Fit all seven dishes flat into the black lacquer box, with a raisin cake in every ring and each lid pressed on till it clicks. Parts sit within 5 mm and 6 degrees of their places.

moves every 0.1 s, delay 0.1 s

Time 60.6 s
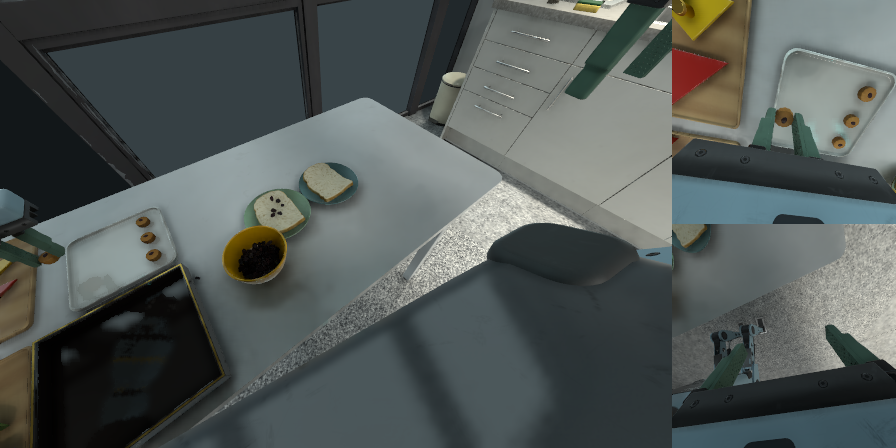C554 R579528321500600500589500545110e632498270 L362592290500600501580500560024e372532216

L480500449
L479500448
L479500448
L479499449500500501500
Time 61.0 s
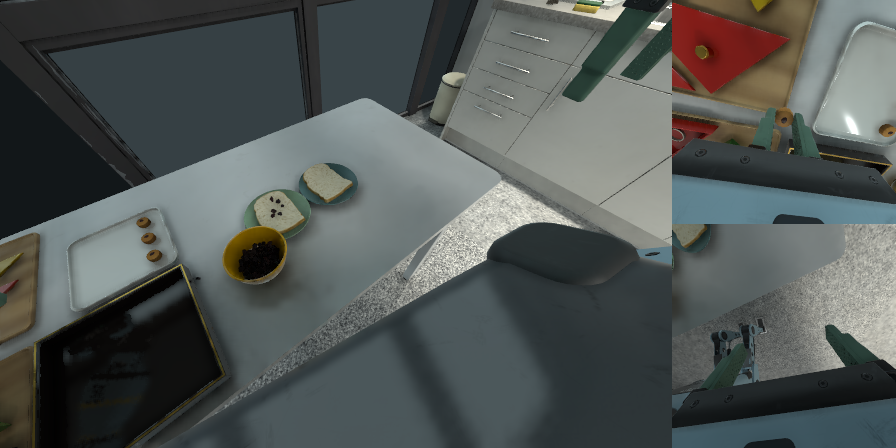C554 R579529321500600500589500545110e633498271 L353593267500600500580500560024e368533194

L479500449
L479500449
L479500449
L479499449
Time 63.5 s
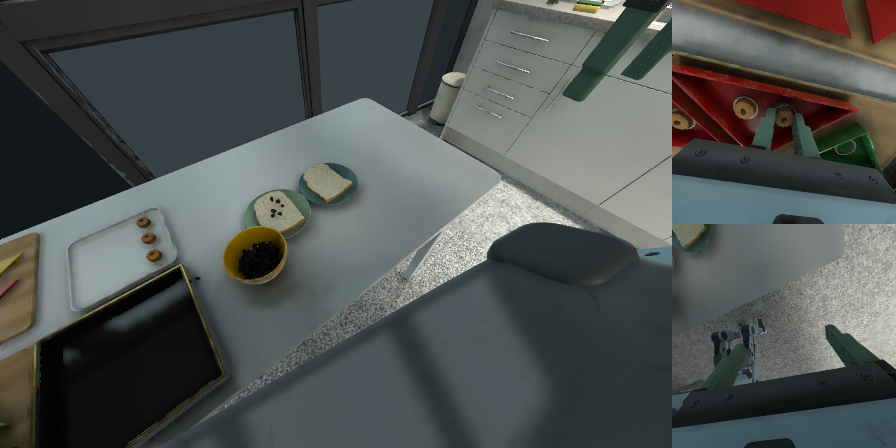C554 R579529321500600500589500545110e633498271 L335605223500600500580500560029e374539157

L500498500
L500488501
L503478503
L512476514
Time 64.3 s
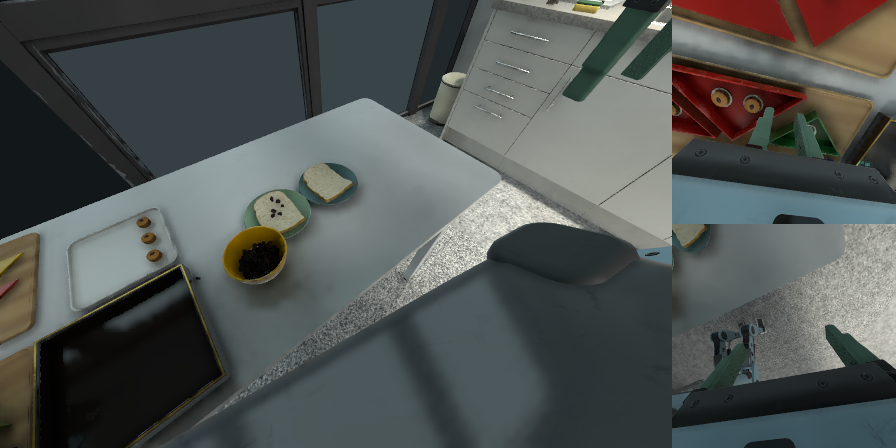C554 R579529321500600500589500545110e633498271 L349595240500600500580500560029e371538164

Re499500500 L535501542e492494533
L535501541e492492536
L535499542e494493537
L536500542500500499500e496495540
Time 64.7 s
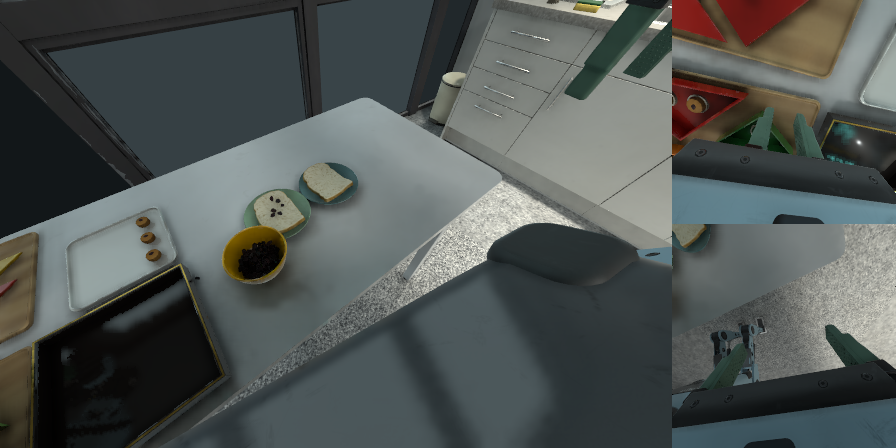C554 R579528321500600500589500545110e632497270 L363594256499600500580501560029e368534179

L535500542e498495542
L535501542e500495542
L535501541e503496545
L535500542e506495546
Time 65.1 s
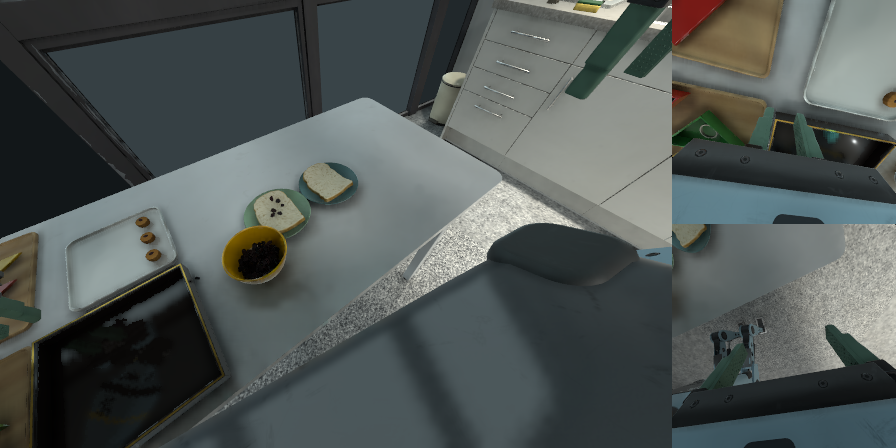C554 R579528321500600500589500545110e632497270 L378594274500600500580500560029e368532198

L535500542
L535500542
L534501541500499499500
L533501539
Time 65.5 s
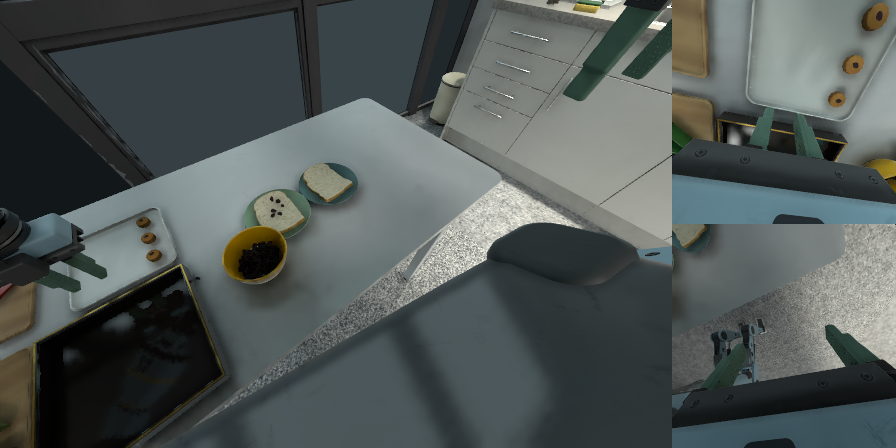C554 R579528321500600500589500545110e632498270 L393594293500600499579500561029e373532219

L529504535
L521507525
L513509515
L505507506
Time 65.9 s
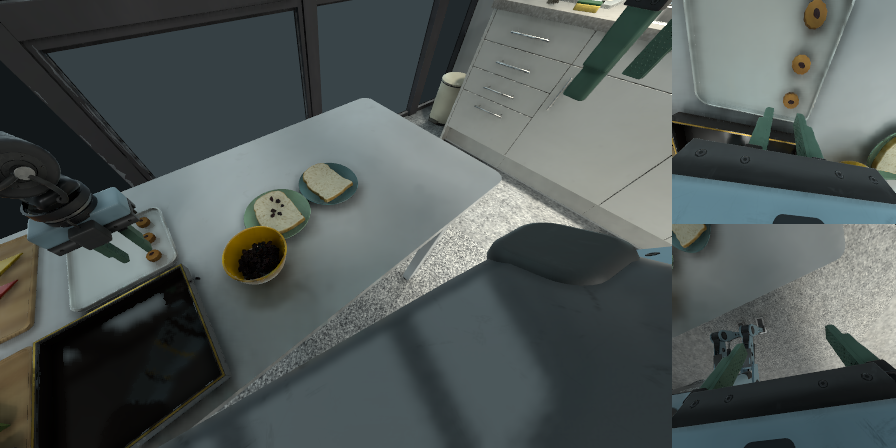C554 R579528321500600500589500545110e632498270 L402597304500600499579500561029e379534231

hold
hold
hold
L500508501500500500511
L500515502e501504502
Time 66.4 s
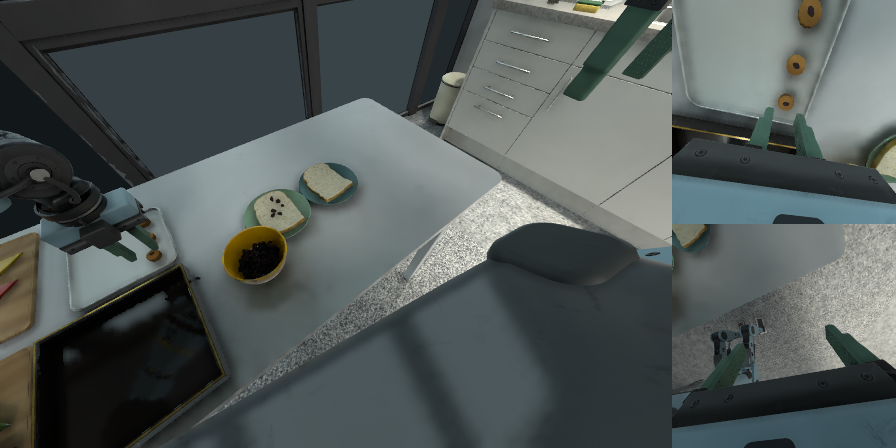C554 R579528321500600500589500545110e632498271 L403599305500600500579500561032e379535232

L500518501e501505502
L499515501e501505502
L500509501
L500504500
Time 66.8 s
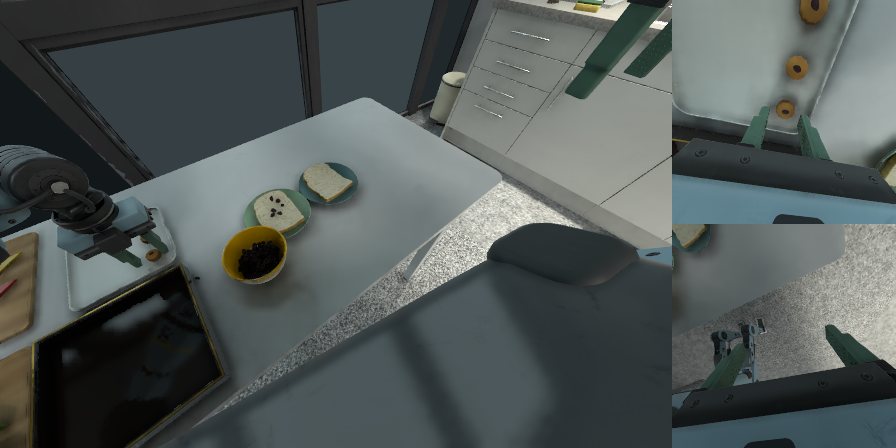C554 R579528321500600500589500545110e632497270 L402605305500600500579500561040e380536233

hold
hold
L500500500500500500483
hold
hold
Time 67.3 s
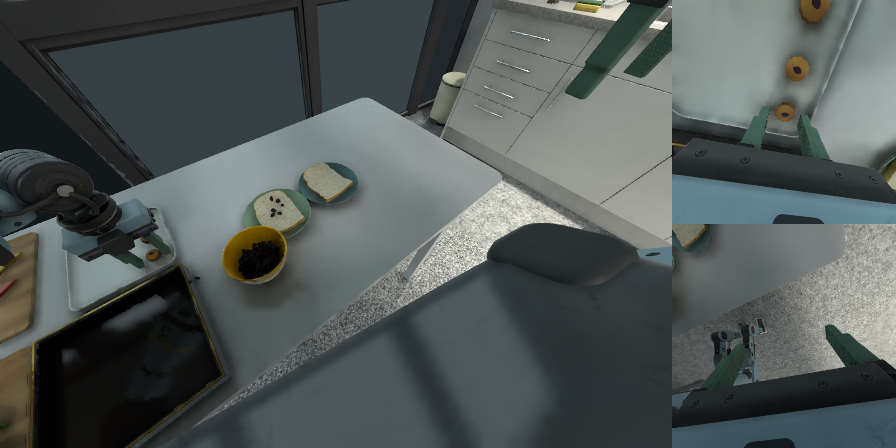C554 R579528321500600500589500545110e632497270 L403605305500600500579500561026e380536233

hold
L500494500500500500497
L500482500
L497473493
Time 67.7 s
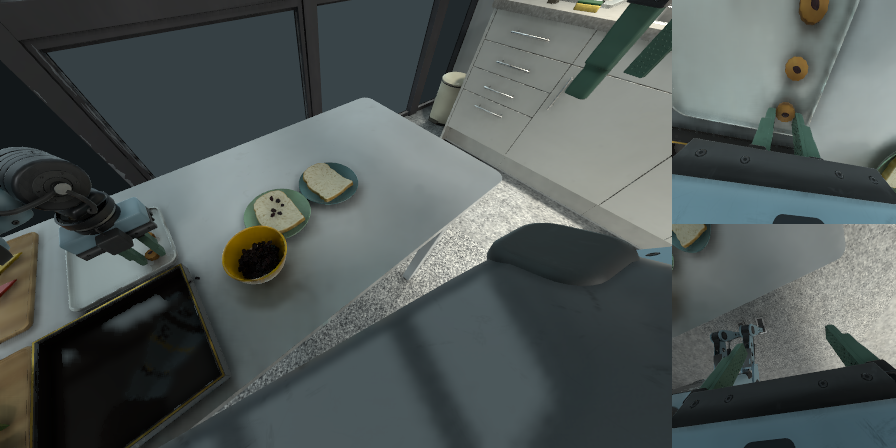C554 R579528321500600500589500545110e632497270 L403600305500600500579500561024e380535232

L493471483501500500496
L489477469500500500508
L485488457
L483496451
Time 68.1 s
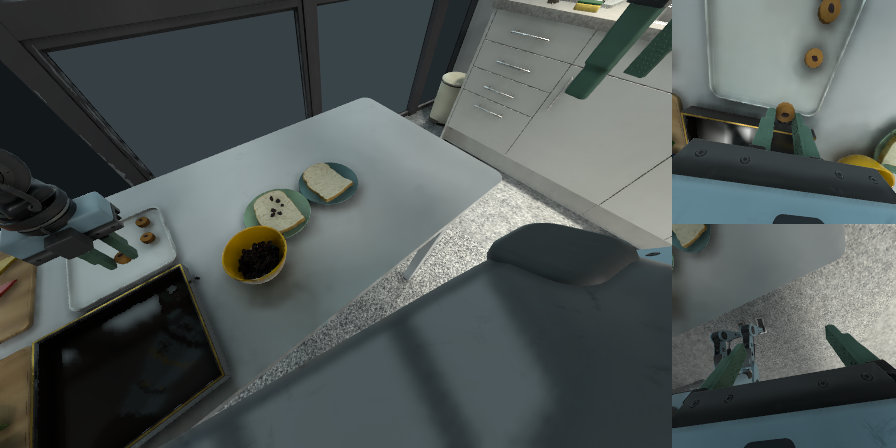C554 R579528321500600500589500545110e632497270 L397592290500600500579500561024e374531220

L482499449500500500500
L482500449
L482500448e491500446
L482500449
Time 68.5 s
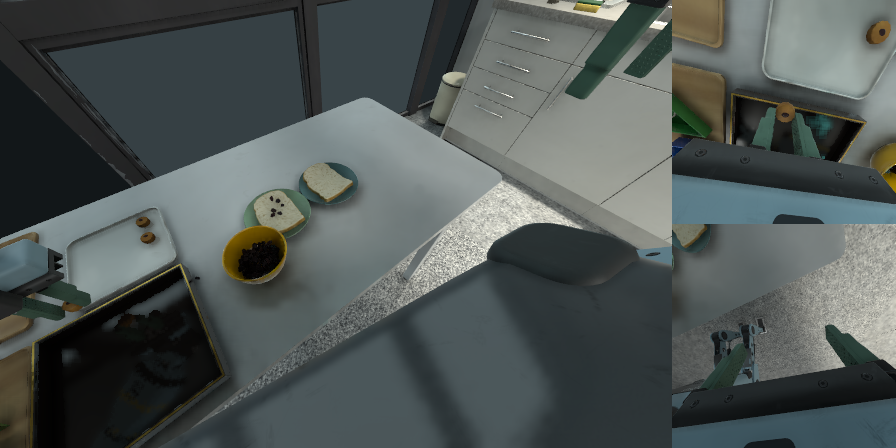C554 R579528321500600500589500545110e632497270 L391592270500600501579500561024e368531196

L482500449
L481500449
L481500450
L482500449499500501500
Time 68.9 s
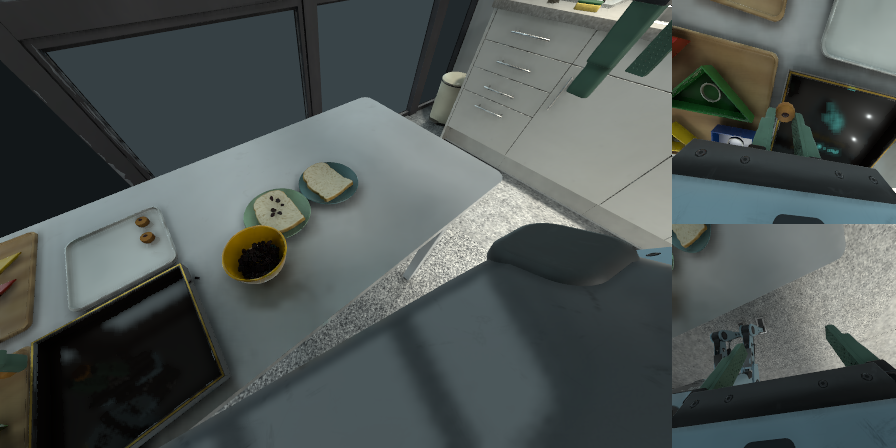C554 R579528321500600500589500545110e632497270 L383592248501600501579499561024e369535172

L482499449
L482499450
L482500450
L482500449
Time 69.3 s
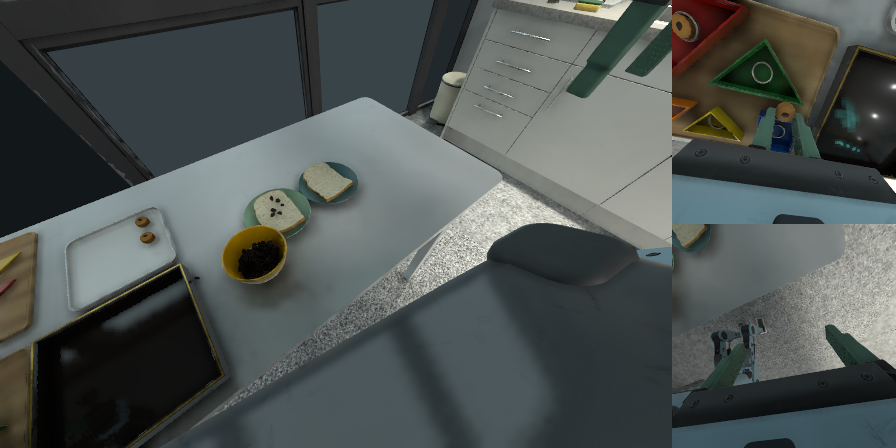C554 R579528321500600500589500545110e632497270 L374592223500600500579500561024e378540149

L482500449e531515455
L482501451
L483504455
L487508464
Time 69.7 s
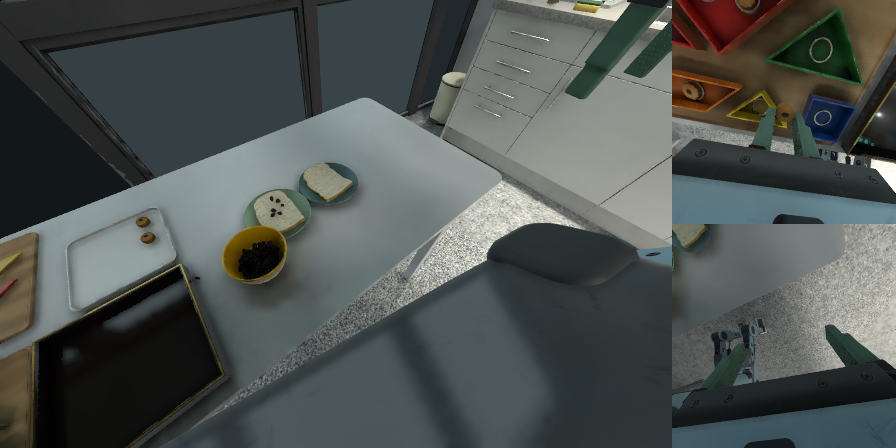C554 R579528321500600500589500545110e632497270 L368593205501600501579499561024e391545131

L492512478
L496511490
hold
hold
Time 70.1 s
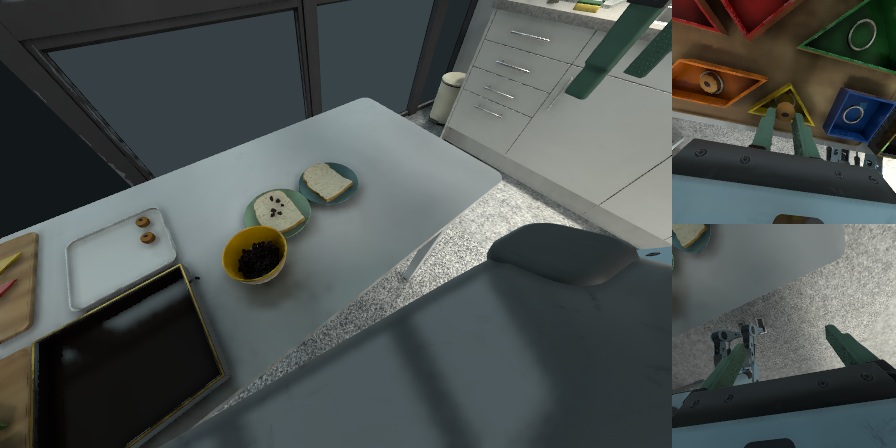C554 R579528321500600500589500545110e632497270 L365597198500600500579500561024e395546127

hold
L500506500
L500512501
L500514501e500502500
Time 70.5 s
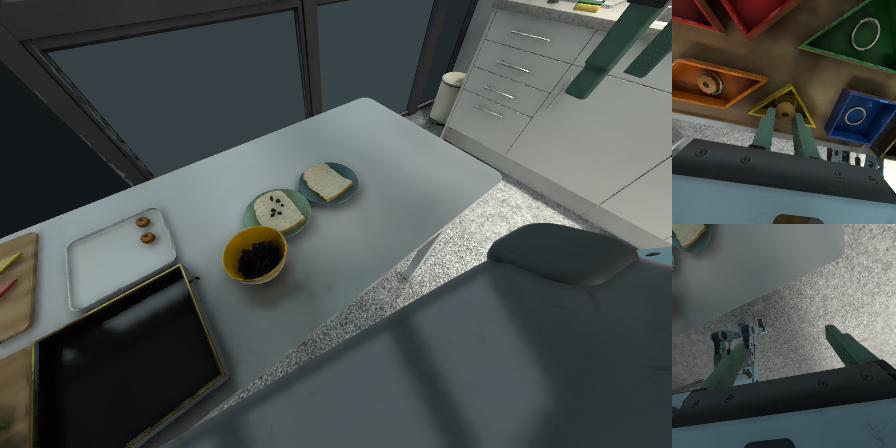C554 R579528321500600500589500545110e632497270 L365600198500600500579500561024e395545127

L500512500e500503501
L500511500e501503499
L500508500
L500505500
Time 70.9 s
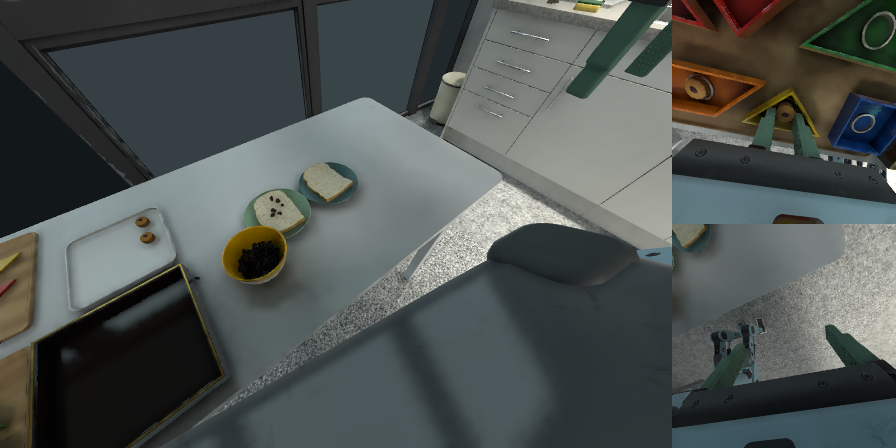C554 R579528321500600500589500545110e632497270 L365604198500600500579500561024e395546127

hold
hold
hold
L500500500500500500515
L500500500500500500504
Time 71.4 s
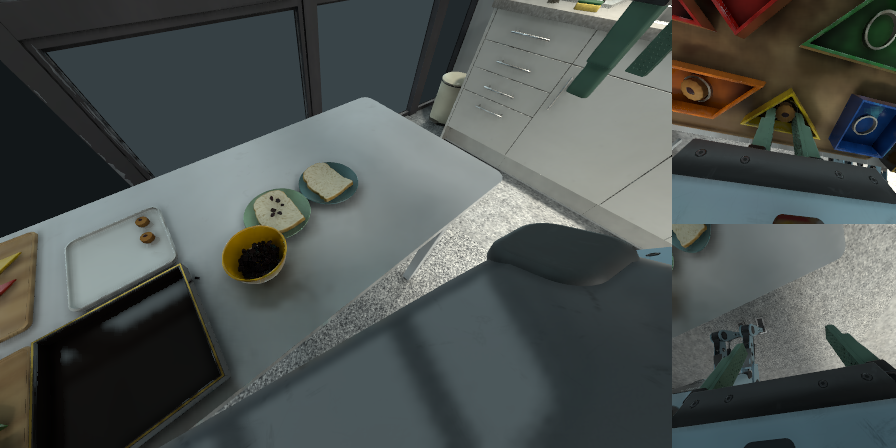C554 R579528321500600500589500545110e632497270 L365604198500600500579500561031e395546127

L500498500
L500493500500500500497
L500492500
hold
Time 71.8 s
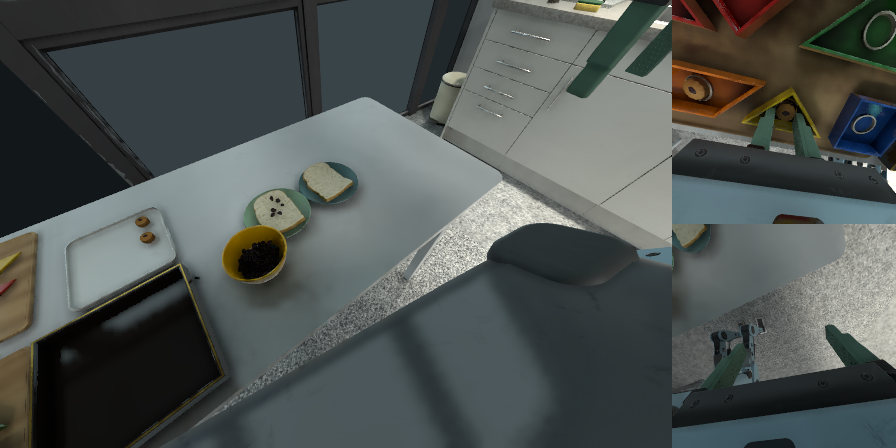C554 R579528321500600500589500545110e632497270 L365602198500600500579500561026e395546127

hold
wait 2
L500500500500500500503
L501494502
L501484504500500500495
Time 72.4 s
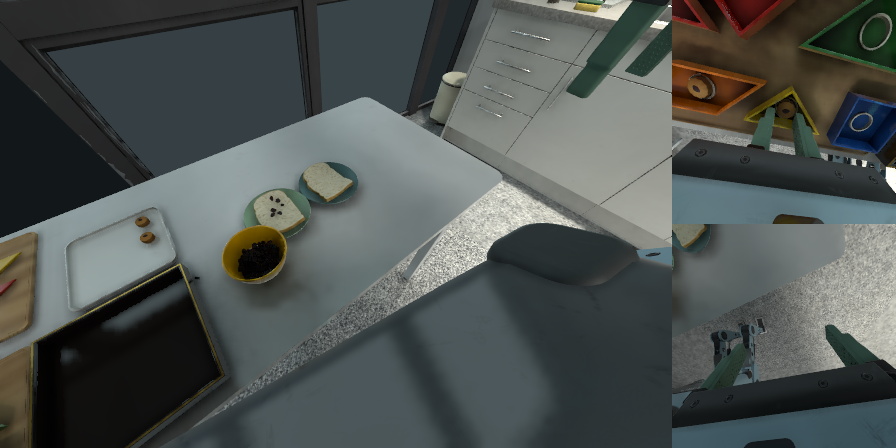C554 R579528321500600500589500545110e632497270 L365602199500600500579500561029e395546127

L504480516
L508483533
L511490546500499500500
L512496552
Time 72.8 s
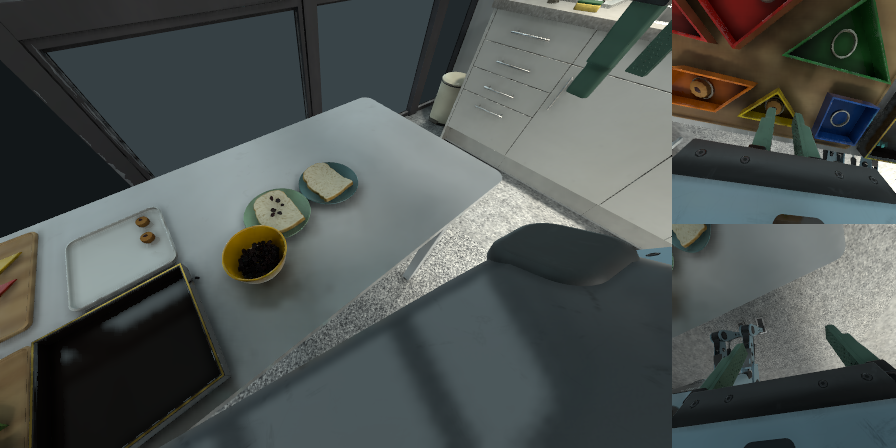C554 R579528321500600500589500545110e632497270 L368594211500600500579500561024e386543136

L513499554500498500500
L514500553
L513501553501498500500
L513501554501498500500
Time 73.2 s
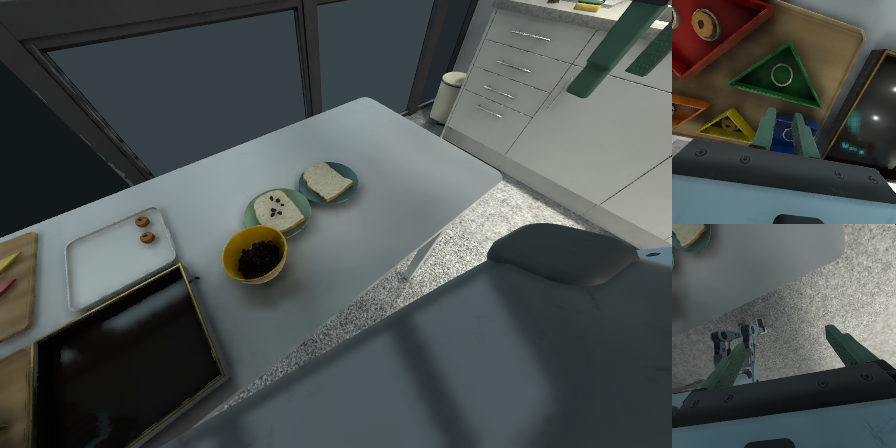C554 R579528321500600500589500545110e632497270 L374594235500600500577500564024e374538158

Re500500501 L513500554500498500500e483487556
L513500553500498499500
L512500553501498500500
L513501553501498500500
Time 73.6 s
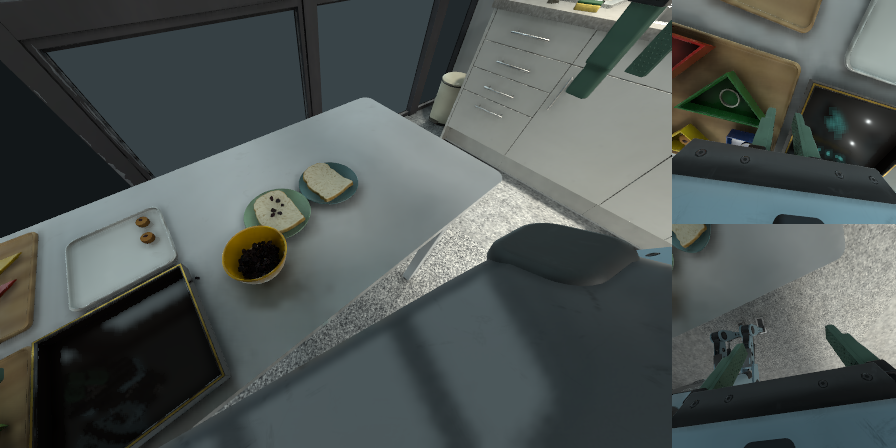C554 R579528321500600500589500545110e632497270 L379594255500600500575500566024e368533182

L513500553500498500500
L513500553500498500500e505492556
L513501553501498500500
L513500553501498500500
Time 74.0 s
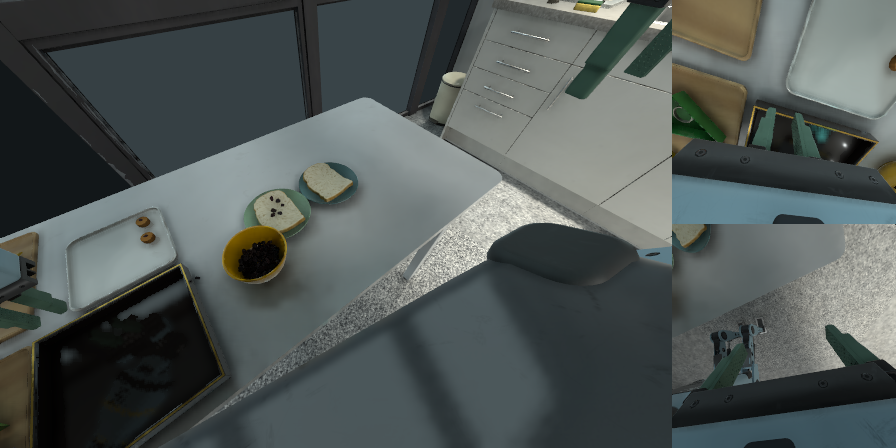C554 R579528321500600500589500545110e633498271 L384595279500600499573501568024e370531207

L513500553
L512500553500498500500
L512501551
L511503549
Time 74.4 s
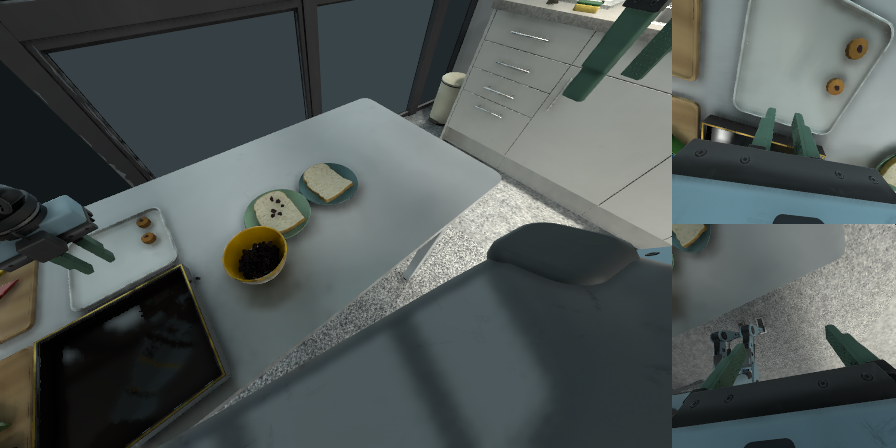C554 R579529321500600500589500545110e633498271 L390595302500600499571500570024e378532229

L509506540
L505509525
L502509513
L500505505
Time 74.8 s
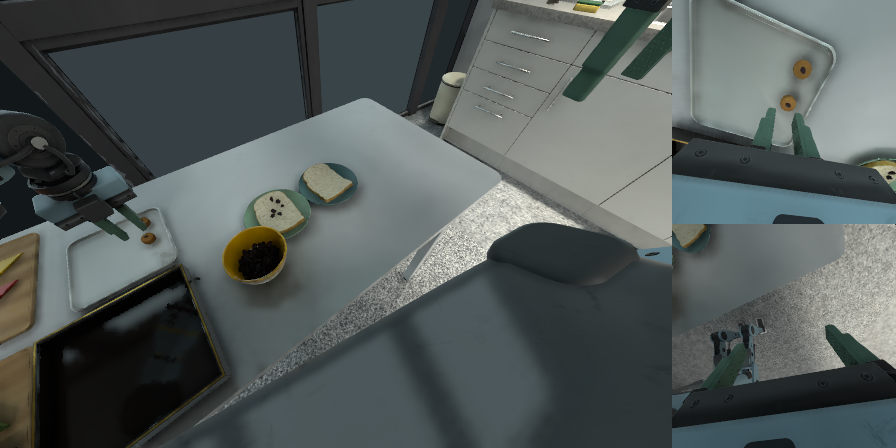C554 R579529321500600500589500545110e632498271 L393598316500600499571501570024e386535241

hold
hold
hold
L500504499500500500516
L499509499
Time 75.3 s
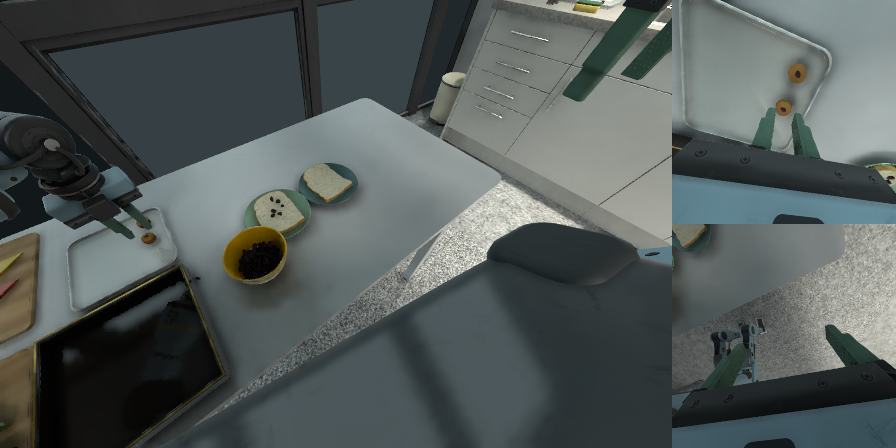C554 R579529321500600500589500545110e632498271 L393599317500600500571500570031e386535241

L499512499
L500512500
L500511500
L500510500
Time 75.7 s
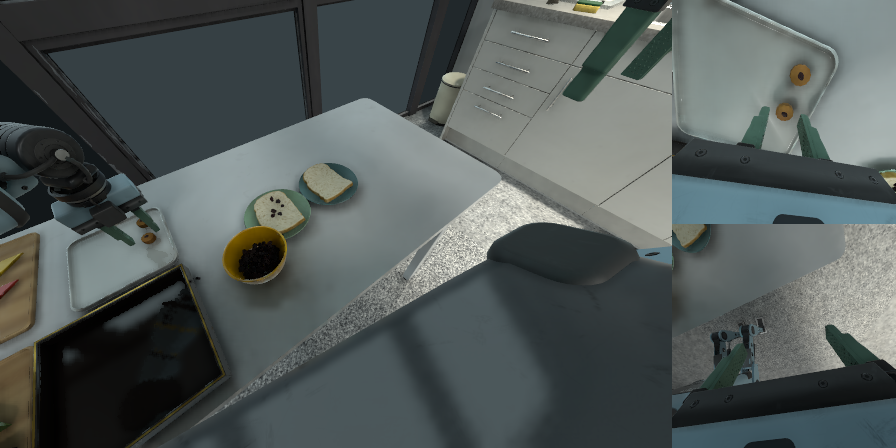C554 R579529321500600500589500545110e633498271 L393603317500600500571500570040e386538241

L500507500
hold
hold
hold
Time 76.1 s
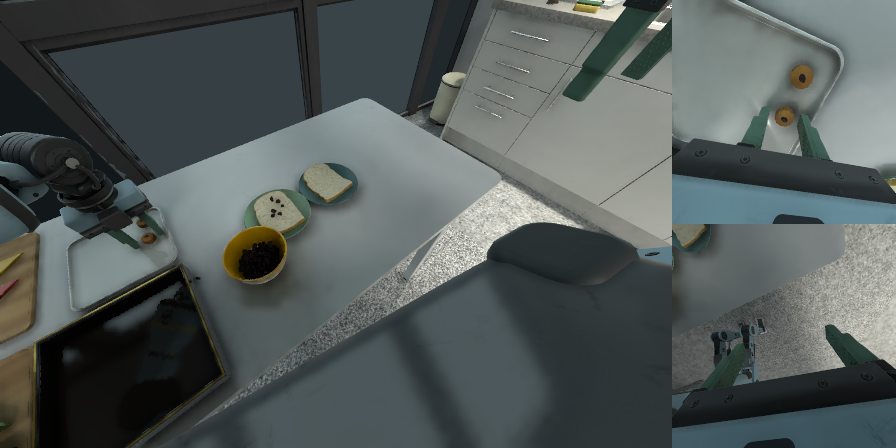C554 R579529321500600500589500545110e633498271 L393606317500600500571500570040e386539242

L500499500500500500483
Le500496501
L500500500
hold
L500494500500500500497
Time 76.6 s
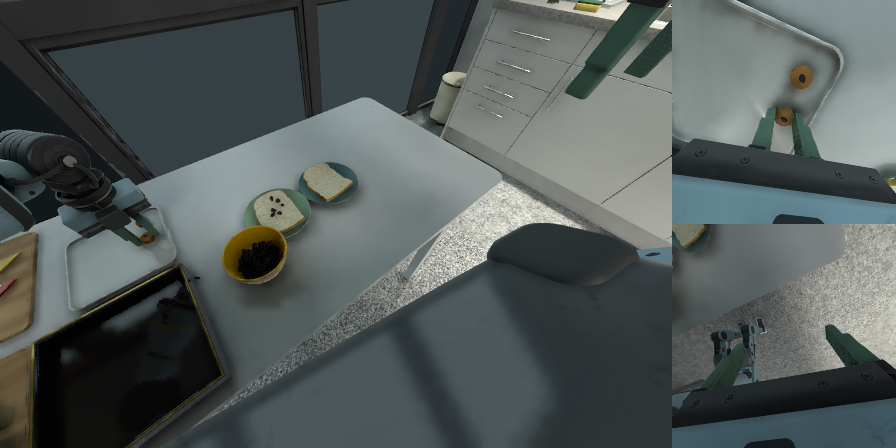C554 R579528321500600500589500545110e632497270 L393605317500600500571500570025e386537242

L500482500
L497473494500499500500
L493471482500498500500
L488477469500497500500
